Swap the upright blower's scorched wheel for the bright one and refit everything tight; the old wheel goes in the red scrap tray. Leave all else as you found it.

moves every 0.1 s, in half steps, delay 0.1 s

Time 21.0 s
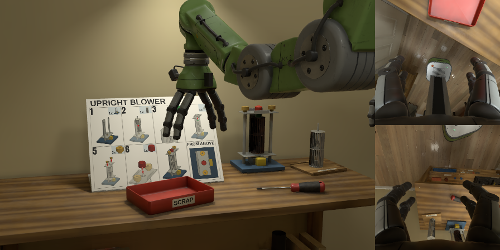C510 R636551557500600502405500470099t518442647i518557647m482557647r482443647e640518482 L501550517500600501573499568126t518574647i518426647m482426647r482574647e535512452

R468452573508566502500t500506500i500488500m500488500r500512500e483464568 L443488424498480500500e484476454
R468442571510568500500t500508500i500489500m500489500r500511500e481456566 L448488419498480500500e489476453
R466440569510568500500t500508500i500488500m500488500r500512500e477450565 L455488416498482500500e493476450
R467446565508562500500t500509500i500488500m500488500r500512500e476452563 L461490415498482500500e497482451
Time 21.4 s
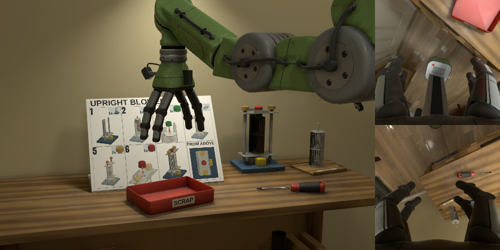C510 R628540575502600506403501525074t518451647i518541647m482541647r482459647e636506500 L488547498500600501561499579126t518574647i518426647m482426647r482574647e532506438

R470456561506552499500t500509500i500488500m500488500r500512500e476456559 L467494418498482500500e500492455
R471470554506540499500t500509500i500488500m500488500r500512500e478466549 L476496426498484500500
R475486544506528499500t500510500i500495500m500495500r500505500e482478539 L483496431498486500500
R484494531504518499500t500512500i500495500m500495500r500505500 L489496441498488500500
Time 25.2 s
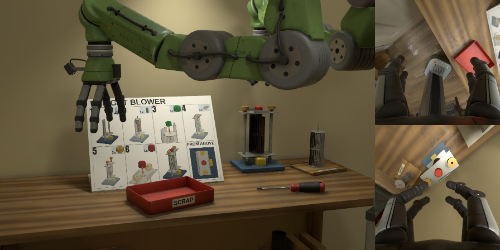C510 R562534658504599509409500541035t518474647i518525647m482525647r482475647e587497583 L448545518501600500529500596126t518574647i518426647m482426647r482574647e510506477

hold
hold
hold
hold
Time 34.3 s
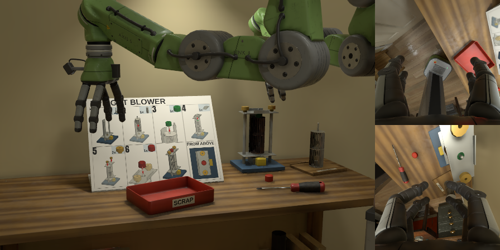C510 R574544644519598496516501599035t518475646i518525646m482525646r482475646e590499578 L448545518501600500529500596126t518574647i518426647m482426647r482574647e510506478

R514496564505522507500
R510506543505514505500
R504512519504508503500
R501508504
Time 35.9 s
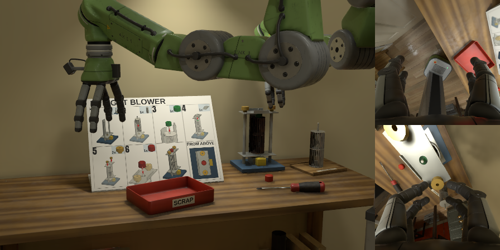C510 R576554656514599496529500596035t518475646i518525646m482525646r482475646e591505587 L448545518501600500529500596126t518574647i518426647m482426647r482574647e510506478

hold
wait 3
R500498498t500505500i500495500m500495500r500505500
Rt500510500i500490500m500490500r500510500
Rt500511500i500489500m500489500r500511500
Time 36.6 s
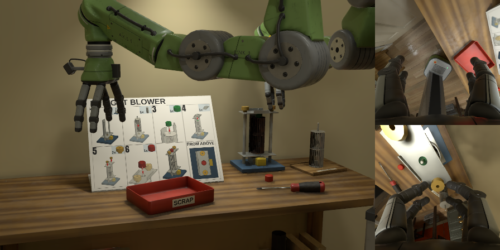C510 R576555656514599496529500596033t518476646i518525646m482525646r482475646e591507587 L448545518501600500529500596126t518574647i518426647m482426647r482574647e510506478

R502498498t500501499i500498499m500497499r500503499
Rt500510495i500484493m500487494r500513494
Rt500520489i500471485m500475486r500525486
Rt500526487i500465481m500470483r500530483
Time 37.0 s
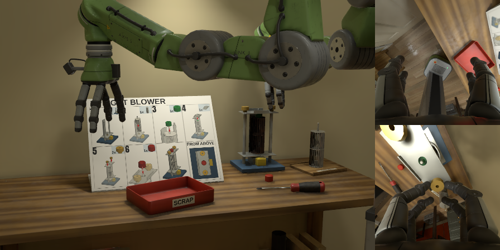C510 R576555656514599496529500596022t519481646i518519646m482510643r482490643e591507587 L448545518501600500529500596126t518574647i518426647m482426647r482574647e510506478

R502496498502492500500t500525488m500480489r500520489
R504496503502450500500t500526488i500465482m500479489r500521489
R504496509500406500500e502494488
R502496513500386500500m500479488r500521488e503492486
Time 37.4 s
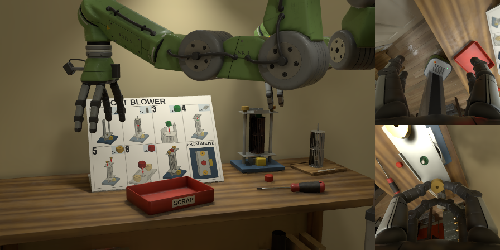C510 R576555657514599500503500600020t519483645i518518645m482505641r482495641e591507585 L448545518501600500529500596126t518574647i518426647m482426647r482574647e510506478

R497498514500384500500
R493498513500384500500
R492498511502382500500
R488498508502382500500
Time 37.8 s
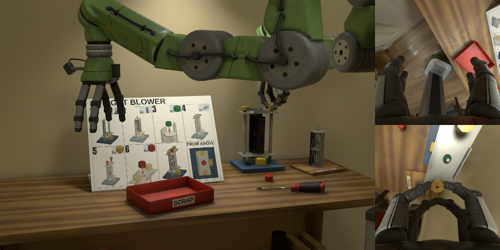C510 R576555660511599509433500574020t519483646i518518645m482505641r482495641e592507582 L448545517501600500529500596126t518574647i518426647m482426647r482574647e510506478

R487496506500382500500
R485496501500382500500e509486496
R486496499502384500500e509482498
R485496495502384500500e508480502
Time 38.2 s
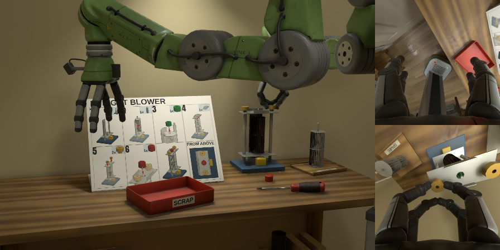C510 R573555662499599514400500494020t519483646i518518645m482505641r482495641e594506580 L448545518501600500529500596126t518574647i518426647m482426647r482574647e510506478

R485496491500382500500
R488496488500382500500
R490498486500382500500e501484515
R493498484500382500500i501464480e501488518
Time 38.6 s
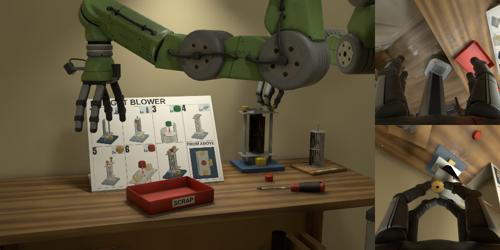C510 R569555660488599508452501413019t519483646i518518646m482505641r482495641e596501581 L448545518501600500529500596126t518574647i518426647m482426647r482574647e510506478

R498496481500382500500e498490520
R499496482500382500500e496490522
R503498482500382500500e494492521
R505496483500382500500e492490521
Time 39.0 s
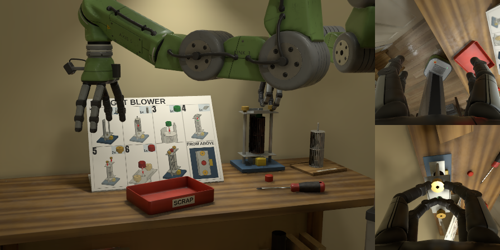C510 R569555657487599496538501407019t519483646i518518646m482505641r482495641e596499585 L448545518501600500529500596126t518574647i518426647m482426647r482574647e510506478

R509496483500382500500e488490518
R513496486500382500500e489490516
R514496489500382498500i501464480e488492512
R516496493500382498500i501464480e486492508
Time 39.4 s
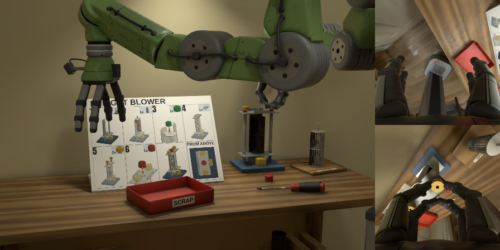C510 R570555655494599488592501461019t519483646i518518646m482505641r482495641e594498587 L448545518501600500529500596126t518574647i518426647m482426647r482574647e510506478

R515496495500390500500i501464480e489494506
R511496496500432500500i501464480e493498503
R505496495500476500500i501464480e495502503
Ri501464480
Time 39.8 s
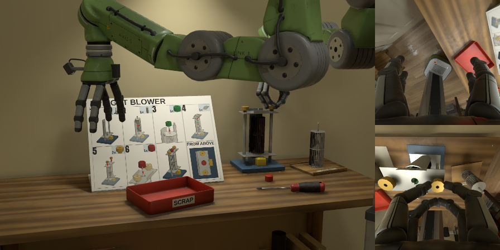C510 R573555654504599487594500534019t519483646i518518646m482505641r482495641e592497588 L448546518501600500529500596126t518574647i518426647m482426647r482574647e510506478

Ri501464480
R501496496500500500500i501464480
Ri502464480
Ri502464480
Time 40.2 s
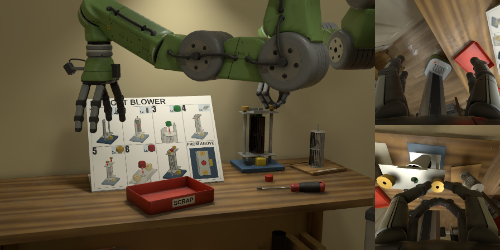C510 R573555654505599486594501535019t519483646i518518646m482505641r482495641e592497588 L448545518501600500529500596126t518574647i518426647m482426647r482574647e510506478

Ri502464480
R503498494t499522490i502469485m500482490r500518490
Rt500509496i501486495m500492496r500508496
R503502494502502500500t500499500i500500501m500500501r500500501
Rt500499500i500501500m500501500r500499500
R501502494500506500500t500499500i500502500m500501500r500499500
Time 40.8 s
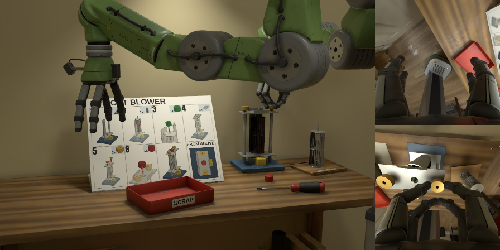C510 R574555654504599487594500535023t519481646i518519646m482506642r482494642e592497588 L448545518501600500529500596126t518574647i518426647m482426647r482574647e510506478

R495502495498542500500t500499499i500502499m500502499r500498499
R489500496500588500500t500497500i500504500m500505500r500495500
R486496499500612500500t500494500i500506500m500512502r500488502
R488494500500616500500t499495501i500504501m500514504r500486504
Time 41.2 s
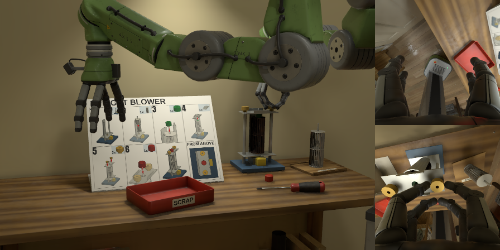C510 R572555654500599486600500503027t519479646i518522646m482509642r482491642e593500588 L448545518501600500529500596126t518574647i518426647m482426647r482574647e510506478

R489492504500618500500t499498501i500501501m500512504r500488504
R489494506500618502500
R490494508502618502500m500504501r500496501
R494496511500616500500
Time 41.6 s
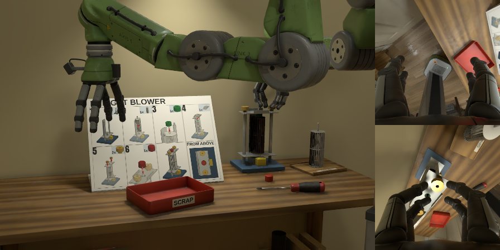C510 R569554656489599491565500424035t518474647i518525647m482523646r482477646e595508588 L448545518501600500529500596126t518574647i518426647m482426647r482574647e510506478

R498498512500616500500
R500500512500618500500i500501500m500501500
R504500511500618502500
R506498511500618502500
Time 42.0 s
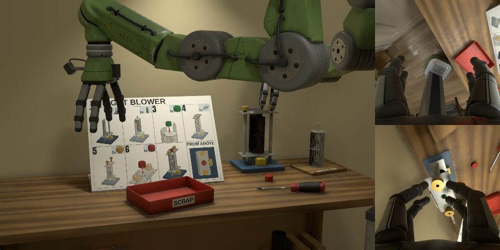C510 R568554660487599505470501404035t518475647i518525647m482525646r482475646e595519585 L448545518501600500529500596126t518574647i518426647m482426647r482574647e510506478

R510498510500618500500
R513498507500618500500
R514498503500616500500
R514498501500616500500
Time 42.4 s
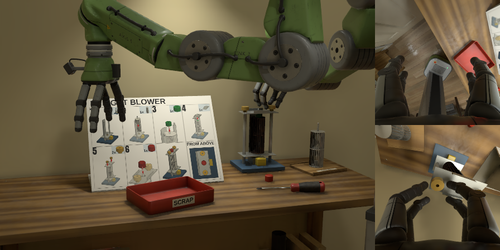C510 R571554662493599513412500453035t518475647i518526647m482525646r482475646e594522585 L448545518501600500529500596126t518574647i518426647m482426647r482574647e510506478

R517496497500618500500
R516496493500618500500
R514498490500618500500
R512498488500616500500
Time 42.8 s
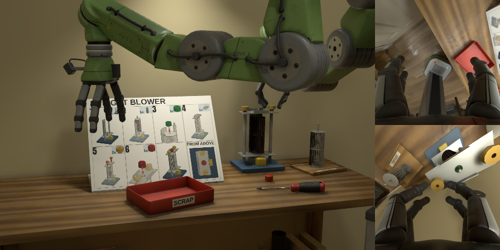C510 R575554662506599513408500539035t518475647i518526647m482525646r482475646e592522585 L448545518501600500529500596126t518574647i518426647m482426647r482574647e510506478

R511500486500616500500e492478509
R507502485500618500500e497466506
R505504483500618500500e499460506
R502502480502614500500e501464506
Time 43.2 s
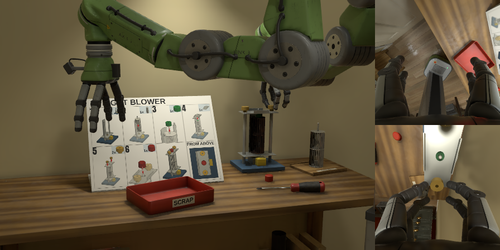C510 R577555658514599502484500599035t518475647i518526647m482525646r482475646e590516588 L448545518501600500529500596126t518574647i518426647m482426647r482574647e510506478

R501500486502576500500e501478504
R499498494500530502500
hold
hold
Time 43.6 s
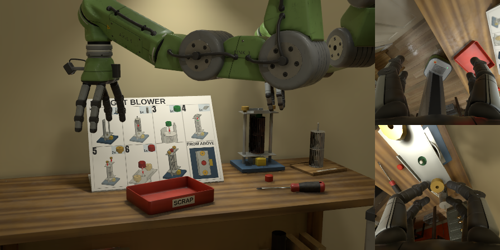C510 R576555656513599496529500596035t518475647i518526647m482525646r482475646e590513588 L448545518501600500529500596126t518574647i518426647m482426647r482574647e510506478

hold
hold
hold
R501494496
R501492496
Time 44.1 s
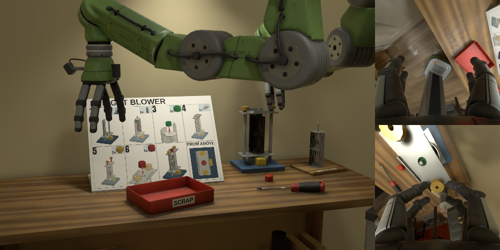C510 R576555656513599496529500596035t518475647i518526647m482525646r482475646e590513588 L448545518501600500529500596126t518574647i518426647m482426647r482574647e510506478

hold
R501498496
hold
Rt500502500i500498500m500499500r500501500
Rt500508500i500492500m500493500r500507500
Rt500512500i500487500m500488500r500512500
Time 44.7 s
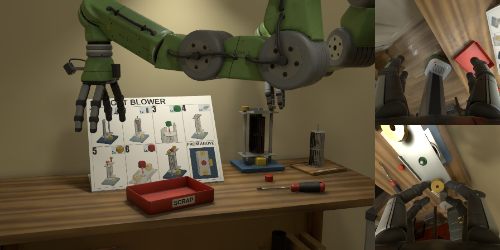C510 R576554656513599496529500596034t518475647i518526647m482525646r482475646e590512588 L448545518501600500529500596126t518574647i518426647m482426647r482574647e510506478

R503498496t500508500m500488500r500511500
R503496496500496498500t500500499i500499499m500495500r500505500
R504498503500460498500t500506498i500492497m500497499r500503499e499494494
R502498509500414500500t500517493i500477490m500484492r500516492
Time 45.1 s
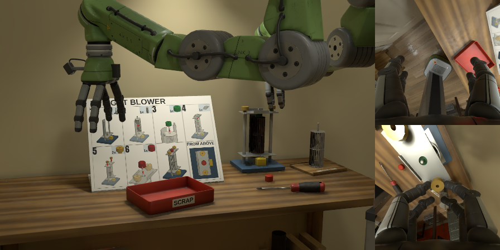C510 R576554656514599496528500596023t518481648i518520648m482514647r482486647e590512588 L448545518501600500529500596126t518574647i518426647m482426647r482574647e510506478

R500498510500390500500t500527488i500464482m500471484r500529484
R498498512502384500500t500530485i500459477m500470481r500531481
R494496511502382500500m500475484r500525484
R490498508500382500500
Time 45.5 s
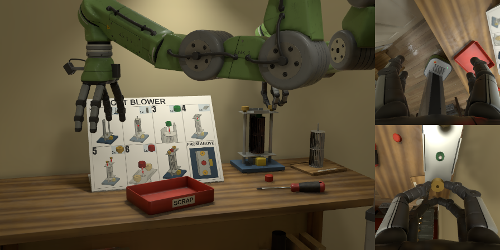C510 R576554660512599508445500583020t518483647i518519647m482505642r482495642e592514583 L448545518501600500529500596126t518574647i518426647m482426647r482574647e510506478

R489498506500384500500
R487498504500384500500e508492489
R484498499500382498500e509494496
R484498497500382500500e509494498
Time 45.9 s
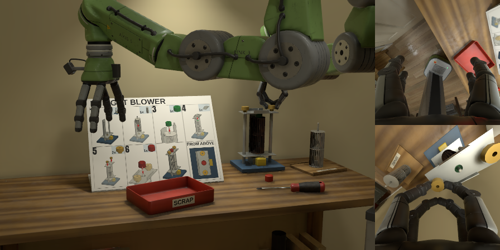C510 R574554662503599514402500521020t518483647i518519647m482505642r482495642e593513582 L448545518501600500529500596126t518574647i518426647m482426647r482574647e510506478

R485498493500382500500
R488498489500382500500
R490498488500384500500
R493498484500384500500
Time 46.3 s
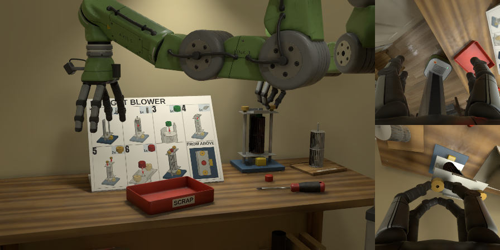C510 R570554662491599511423501436020t518483647i518519647m482505642r482495642e595511581 L448545518501600500529500596126t518574647i518426647m482426647r482574647e510506478

R495496483500382500500
R498496481500382500500
R501496482500384500500
R505496483500382500500
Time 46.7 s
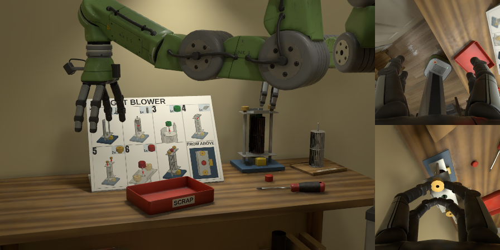C510 R568554658486599499512500401020t518483647i518519647m482505642r482495642e596503585 L448545518501600500529500596126t518574647i518426647m482426647r482574647e510506478

R510496481502382500500e493470515
R511496484502382500500e491484515
R513496486500382500500e489490516
R516498491500382498500e487490514
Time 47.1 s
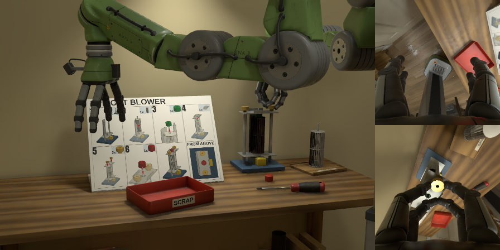C510 R570554655492599489585501447020t518483647i518518647m482505642r482495642e594498587 L448545518501600500529500596126t518574647i518426647m482426647r482574647e510506478

R518498493500382498500e488494510
R517496497500386500500e489490504
R513496498500422500500e493494503
R506496499500468500500e496500501
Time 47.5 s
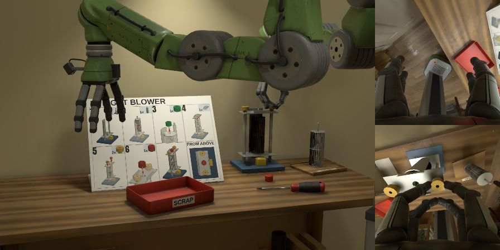C510 R573554654503599486598500521020t518483647i518518647m482505642r482495642e593497588 L448545518501600500529500596126t518574647i518426647m482426647r482574647e510506478

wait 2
Rt500525488i500465482m500478487r500521487
Rt500511496i500484494m500490495r500509495
R503498496t500499500i500500501m500500501r500500501
R501498496502510500500t500499500i500501500m500501500r500499500
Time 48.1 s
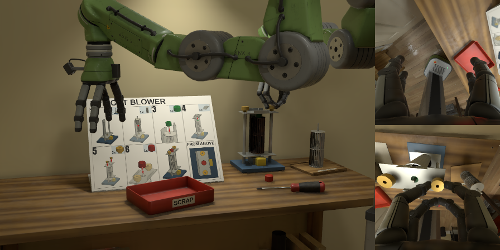C510 R573554654505599486594500535020t518482647i518519647m482505642r482495642e592497588 L448545518501600500529500596126t518574647i518426647m482426647r482574647e510506478

R495498495502550500500t500499500i500502500m500502500r500499500
R489498494500594500500t500499499i500502499m500502499r500499499
R486498497500614500500t500497499i500504499m500505500r500496500
R485496501500616500500t500493499i500507499m500513502r500486502
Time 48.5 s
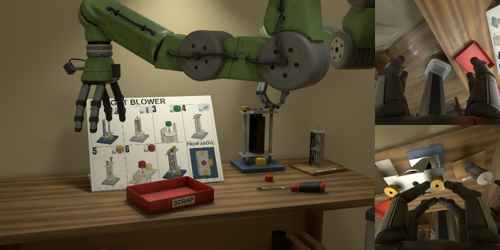C510 R572554654498599487599500487026t518479647i518521647m482508643r482493643e593502588 L448545518501600500529500596126t518574647i518426647m482426647r482574647e510506478

R487494504500618502500t500494500i500504500m500514503r500485503
R490492508500618502500t500498500i500502500m500512503r500488503
R492494509500618502500r500493502
R494496509500618500500r500496501
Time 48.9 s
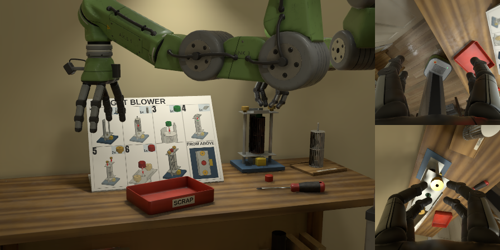C510 R569553656489599492561501421037t518473647i518526647m482522646r482479646e595509588 L448545518501600500529500596126t518574647i518426647m482426647r482574647e510506478

R498500510500616500500m500502500
R502500513500616500500
R504498513500618502500m500501500
R508496512500618502500
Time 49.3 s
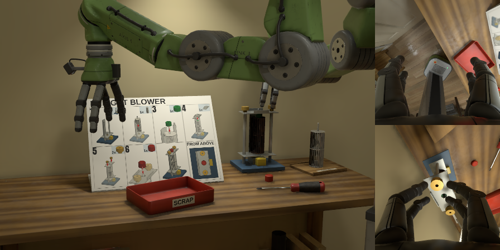C510 R569553659487599504477501403036t518474647i518526647m482525646r482475646e595517586 L448545518501600500529500596126t518574647i518426647m482426647r482574647e510506478

R511498508500618500500
R513498507500618500500
R514498503500618500500
R514498501500616500500
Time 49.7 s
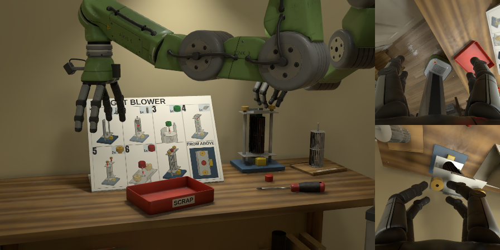C510 R571553662494599513410500457036t518474647i518526647m482525646r482475646e594522585 L448545518501600500529500596126t518574647i518426647m482426647r482574647e510506478

R515498497500616500500
R516498493500618500500
R514498490500618500500
R512498488500618500500e490480508
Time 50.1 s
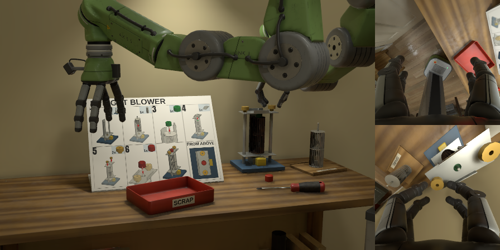C510 R575553661506599513410500543036t518474647i518526647m482525646r482475647e591522586 L448545518501600500529500596126t518574647i518426647m482426647r482574647e510506478

R511500486500616500500e495468505
R508502481500616500500e497462504
R504502480502616500500e499460506
R501502482502608500500e499466506
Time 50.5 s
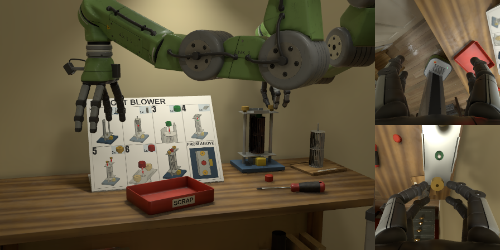C510 R577554658514599503477500597036t518474647i518526647m482525646r482475646e590516587 L448545518501600500529500596126t518574647i518426647m482426647r482574647e510506478

R500500488500568500500e500482510
R501498496500524500500e498496508
hold
hold
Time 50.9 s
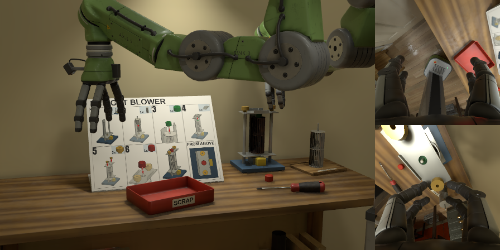C510 R577554656514599496529500596036t518474647i518526647m482525646r482475646e590512588 L448545518501600500529500596126t518574647i518426647m482426647r482574647e510506478

Rt500503500i500497500m500498500r500503500
Rt500508500i500491500m500492500r500508500
R498498498t500512500i500488500m500489500r500512500
R500498500500492500500t500508500i500492500m500492500r500508500
